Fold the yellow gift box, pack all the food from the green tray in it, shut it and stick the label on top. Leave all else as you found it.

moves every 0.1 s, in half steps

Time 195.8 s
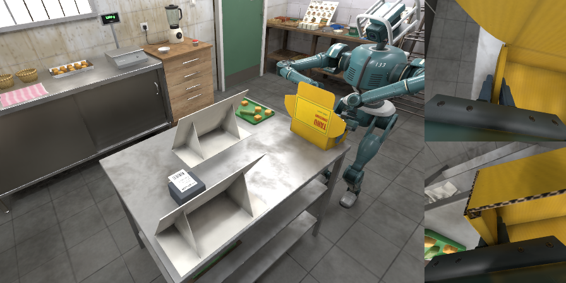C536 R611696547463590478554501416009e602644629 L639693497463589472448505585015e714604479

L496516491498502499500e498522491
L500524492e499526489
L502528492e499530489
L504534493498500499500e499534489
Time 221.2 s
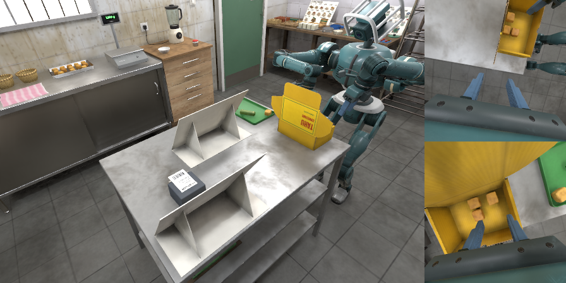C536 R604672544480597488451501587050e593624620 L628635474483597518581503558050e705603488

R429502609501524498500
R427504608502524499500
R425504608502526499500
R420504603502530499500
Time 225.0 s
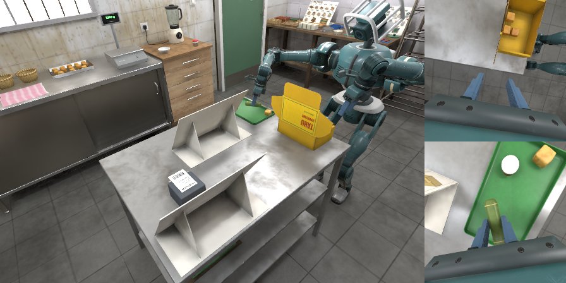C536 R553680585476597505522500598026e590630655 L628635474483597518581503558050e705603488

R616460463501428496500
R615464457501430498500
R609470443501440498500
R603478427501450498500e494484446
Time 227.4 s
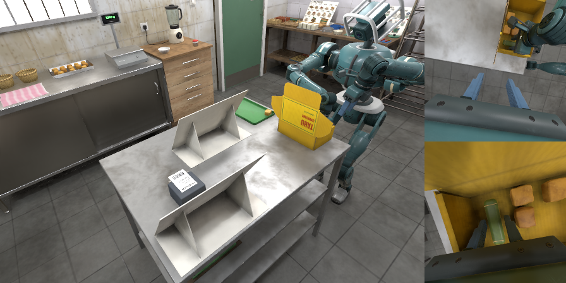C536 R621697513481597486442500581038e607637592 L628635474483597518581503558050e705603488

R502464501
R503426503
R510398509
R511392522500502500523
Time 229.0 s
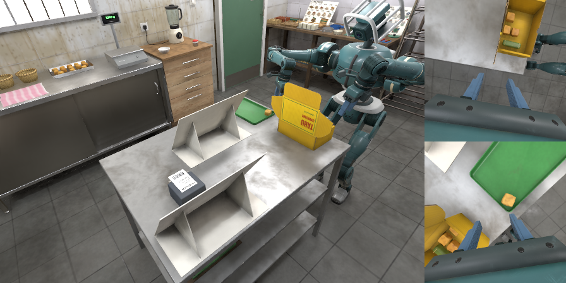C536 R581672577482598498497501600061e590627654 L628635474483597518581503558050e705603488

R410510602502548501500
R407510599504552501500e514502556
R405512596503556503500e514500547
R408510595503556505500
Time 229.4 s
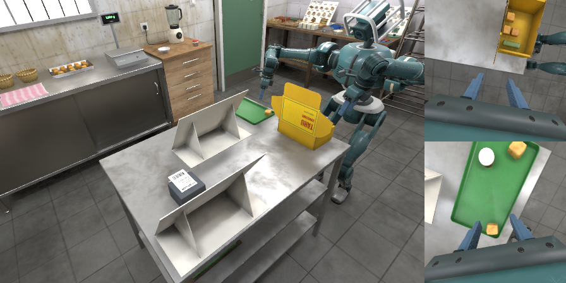C536 R561675598482598507535500594061e593628667 L628635474483597518581503558050e705603488

R407510597503556503500
R405510596503556503500
R408512595503556505500
R413516590503554505500
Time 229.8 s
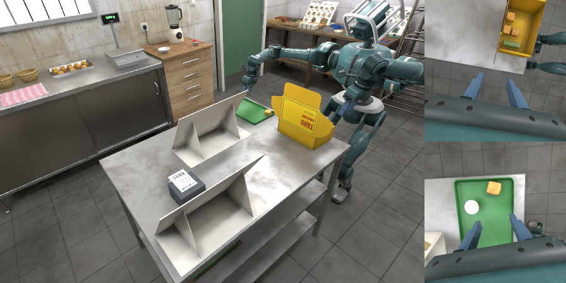C536 R541677619485597516570499571061e594630671 L628635474483597518581503558050e705603488

R432536568501542502500
R455554542501526502500
R478542519501512502500
hold
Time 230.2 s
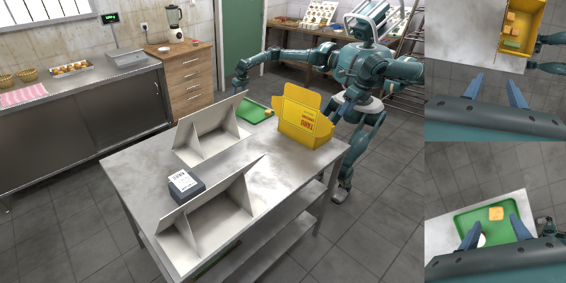C536 R530686630488597521585499553061e593633669 L628635474483597518581503558050e705603488

hold
R501500498
R500506500
R500530500500506500500
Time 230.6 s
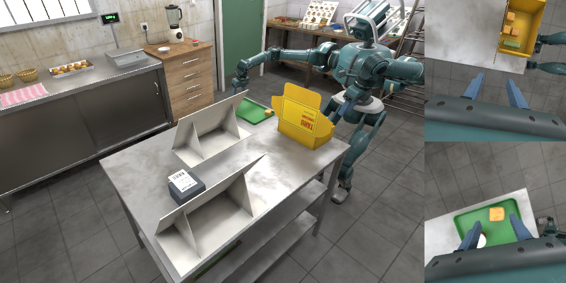C536 R530686630487597520585500553061e593633669 L628635474483597518581503558050e705603488

R498556499500512500500
R498560499500510500500
R500546500
R500524500
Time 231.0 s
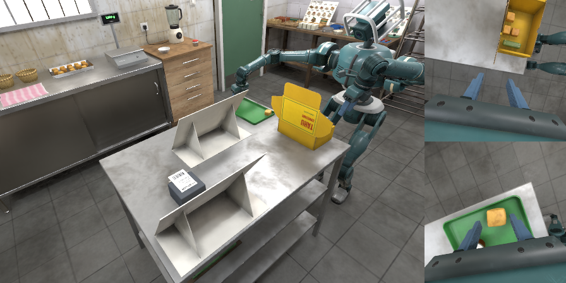C536 R530697630489597521588500548061e593636668 L628635474483597518581503558050e705603488

hold
R500500500
R500500500500500500473
hold
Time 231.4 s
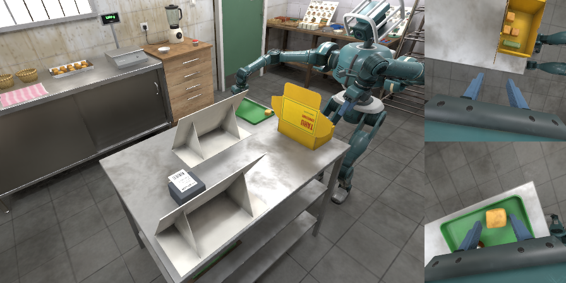C536 R530698630488597521588500548056e593637668 L628635474483597518581503558050e705603488

R500500500
hold
hold
hold
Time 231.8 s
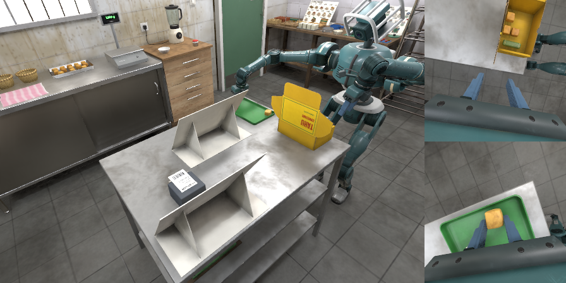C536 R530698630488597521588500548036e593637668 L628635474483597518581503558050e705603488

hold
hold
R500466500
R505432495500496500500
R523424475498482499500e505468514 Le500502500
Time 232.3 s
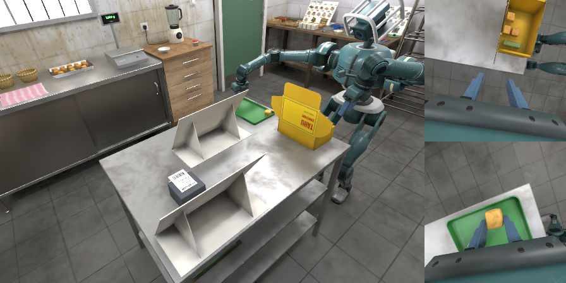C536 R530691629488597521587500549035e593635669 L628635474483597518581503558050e705603488

R546436453498464499500
R567456431501448498500
R579470416501438498500
R585476409499434498500
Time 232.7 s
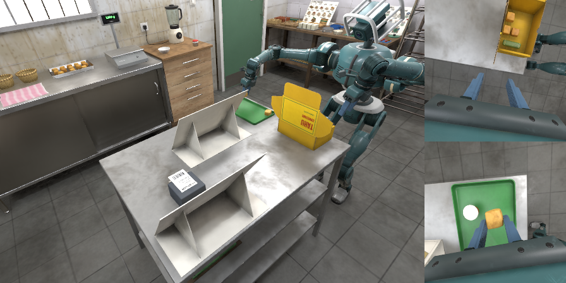C536 R544681616482597515565500576035e594631671 L628635474484597518581503558050e705604488

R587476408499432498500
R590476406499430498500
R590478406499432496500
R588478406499434496500e488488461
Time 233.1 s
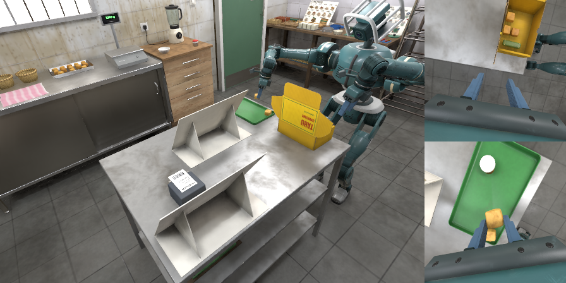C536 R563675597479598504520500598035e593629668 L628635474483597518581503558050e705604488

R588478406497436497500e487486455
R587482403498440499500e487484442
R585486401498446499500
R581492400500454500500
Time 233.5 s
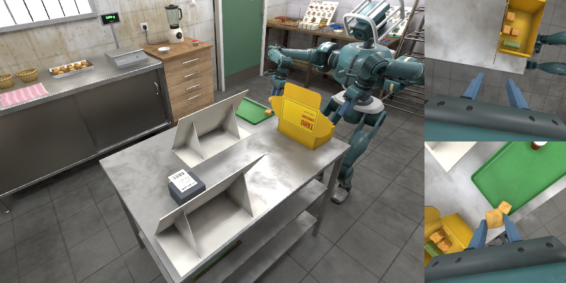C536 R582671576480598494475501597035e590626655 L628635474483597518581503558050e705604488

R577496399499462502500
R574500396499468504500
R572504395499472504500
R567516400499474504500
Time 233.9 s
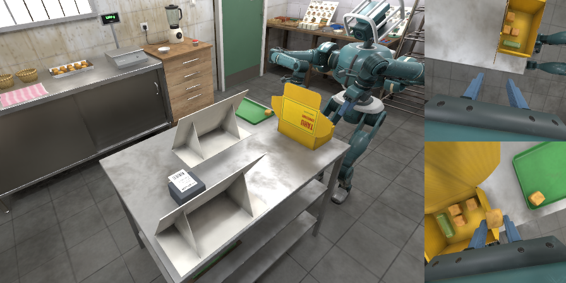C536 R598671554480597489451500587035e590625634 L628635474483597518581503558050e705604488

R557534412499476504500
R532564443499486502500
R509588474498494499500
R496592493498498499500
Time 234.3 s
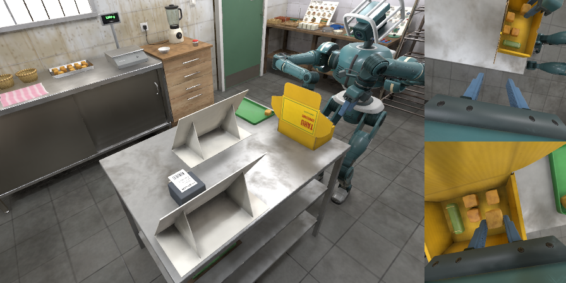C536 R606684541480597486442500581035e592631620 L628635474483597518581503558050e705604488

R492580498
R493558496
R491536495500500500512
R493516496
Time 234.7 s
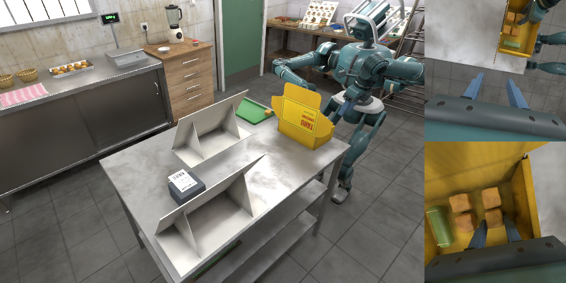C536 R605697540481597486441500581038e592637620 L628635474483597518581503558050e705604488

hold
hold
R499494502
R501466502
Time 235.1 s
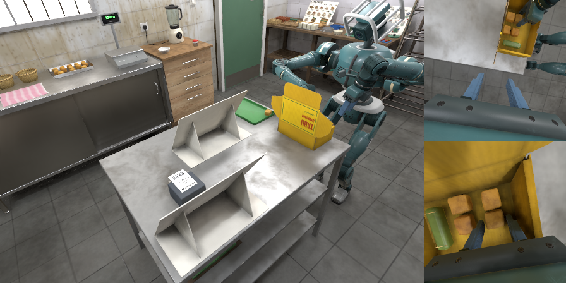C536 R604697540481597486441500581047e592637620 L628635474483597518581503558050e705604488

R503432503
R511404505
R510398515500502500516
R490418545500504500500e492452543
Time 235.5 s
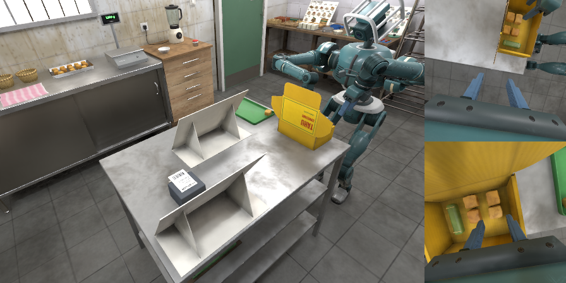C536 R606679542480597486442500581050e592629621 L628635474483597518581503558050e705604488

R465450575500504500500e485474577
R444478597500506500500e485494602
R435494602501508498500e491504609
R430500603502508499500
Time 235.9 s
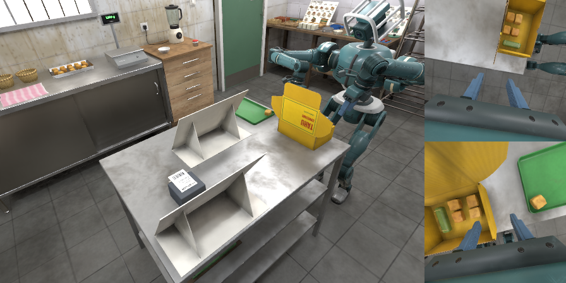C536 R595672561480597486445501584063e589626642 L628635474483597518581503558050e705603488

R425502600502508501500
R416506593500508500500
R408506585500508500500
R398508576502510501500
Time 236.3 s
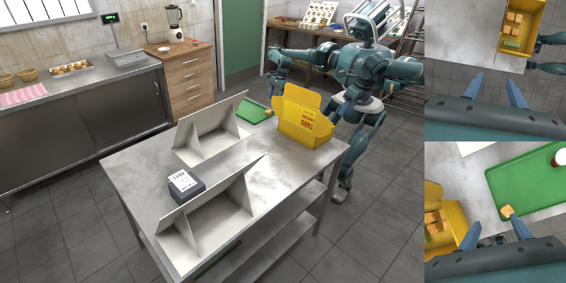C536 R577673580479597487450501587063e591628662 L628635474483597518581503558050e705603488

R393510566502510501500
R390512559500510500500
R389510557500510500500
R389510557500510500500e503496505
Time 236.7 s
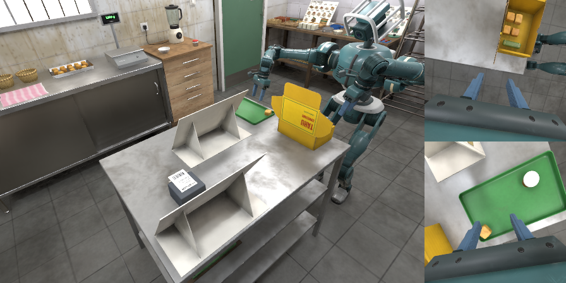C536 R554675593479597489457501590063e593630669 L628635474483597518581503558050e705603488

R390510555499510502500e499498496 Le501496502
R388510554501510502500e494504484
R395518552501508502500e490506475
R419538538499506502500e492514477
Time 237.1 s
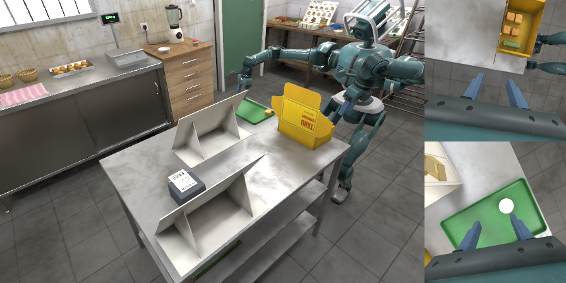C536 R530678605478597491463500593063e592631667 L628635474483597518581503558050e705603488

R451554522499504502500e496516484
R476540510
hold
hold
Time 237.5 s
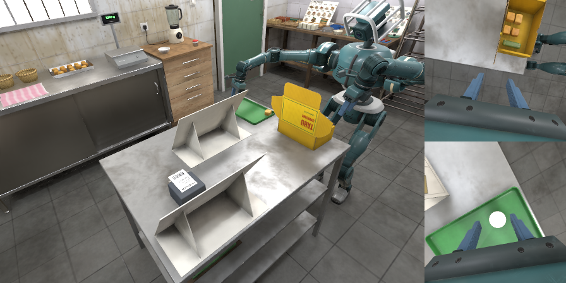C536 R523686608478597491464500593063e592633664 L628635474483597518581503558050e705603488

hold
R503520503
R506540510
R504550509
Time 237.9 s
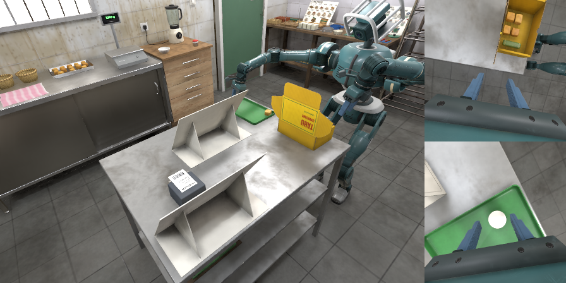C536 R524690609477597491464500593063e592634666 L628635474483597518581503558050e705603488

R501544504
R502536501
R500526500
hold
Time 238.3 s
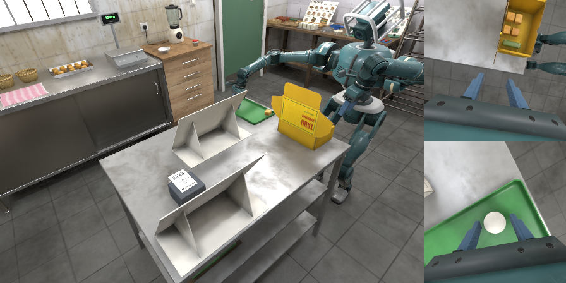C536 R524698610477597491464500593063e592637666 L628635474483597518581503558050e705603488

R500504500
hold
R500500500500500500475
R500500500
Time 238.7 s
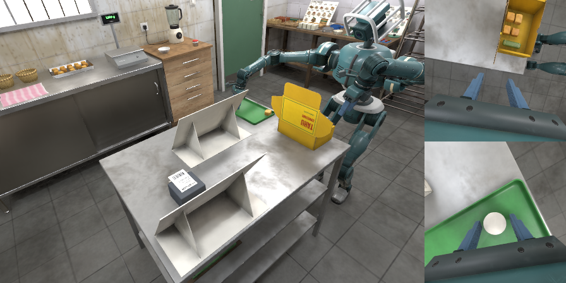C536 R524698610477597491464500593062e592637666 L628635474483597518581503558050e705603488

hold
hold
hold
hold
R500500500500500500494
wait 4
R502464501
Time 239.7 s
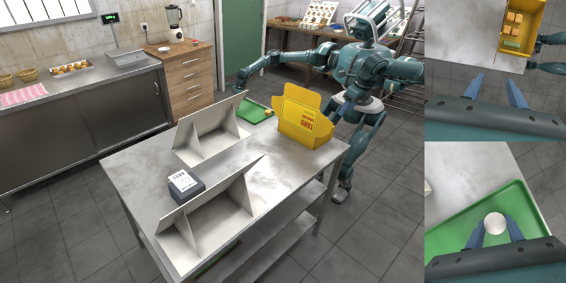C536 R524698610477597491464500593043e592637666 L628635474483597518581503558050e705603488

R507430496
R534420480500496500500
R566436462501494498500
R591452446501490498500
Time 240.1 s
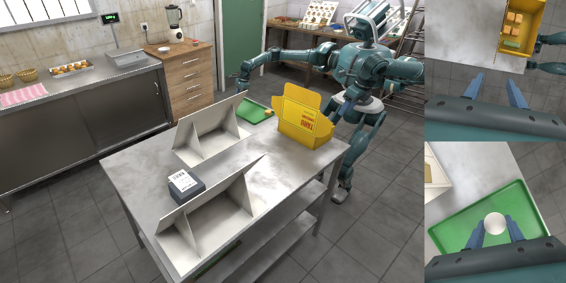C536 R532684606477597490462500593043e593633669 L628635474483597518581503558050e705603488

R607466436500488500500
R612472433500488500500
R616474434501488498500
R616474432501488498500e493486479
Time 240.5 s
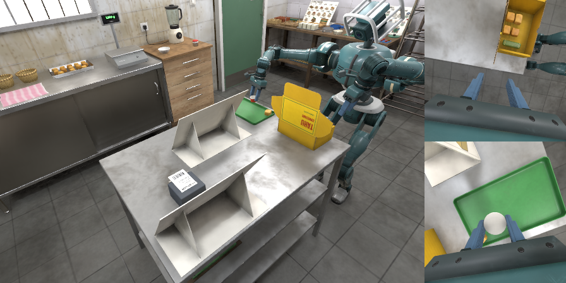C536 R555677593478597489454500589043e593631669 L628635474483597518581503558050e705603488

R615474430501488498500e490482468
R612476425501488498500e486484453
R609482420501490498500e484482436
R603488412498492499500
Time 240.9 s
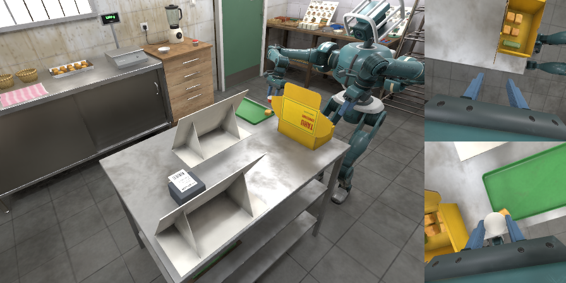C536 R579672577479597487447500585043e591627659 L628635474483597518581503558050e705603488

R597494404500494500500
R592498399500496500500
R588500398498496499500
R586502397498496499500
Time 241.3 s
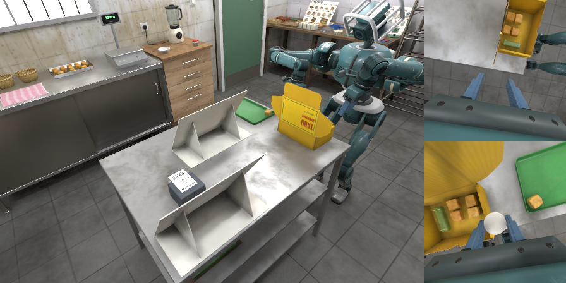C536 R599671556479597487444500583043e589625636 L628635474483597518581503558050e705603488

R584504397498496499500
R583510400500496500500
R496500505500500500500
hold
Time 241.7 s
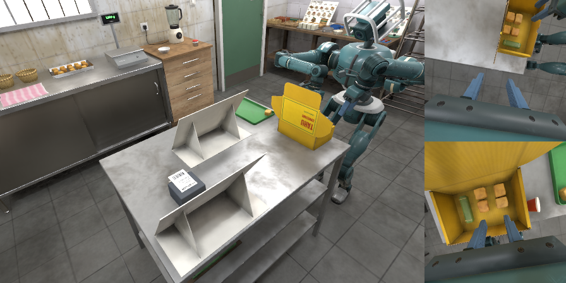C536 R611672542479597487443498582038e593624619 L628635473483597518581503558050e705603488

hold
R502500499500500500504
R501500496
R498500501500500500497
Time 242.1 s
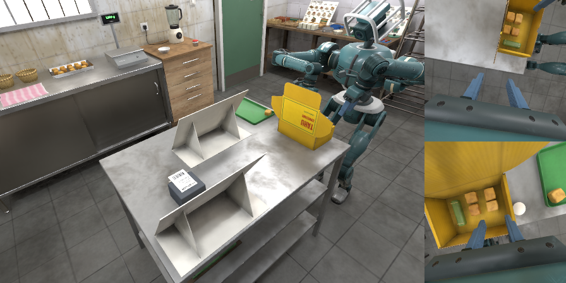C536 R608671546479597486443500582042e592624624 L628635474483597518581503558050e705603488

R491500510499516496520
R485502519498548491500
R478504527497570487500
R475504532496578484500
